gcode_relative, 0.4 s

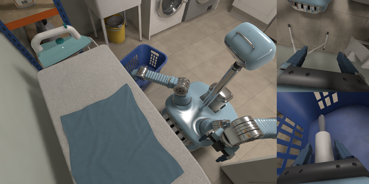R 116 -774 41, -74 -38 -55, -29 93 -24, 70. L 347 224 711, 20 0 -98, 0 100 0, 94. Camera 679 154 1424, -26 -44 -86, -84 54 -2

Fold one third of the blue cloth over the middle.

T1 G91 G1 X0.7 Y6.4 Z76.7 A0.1 B-0.2 C0.3 S70.5
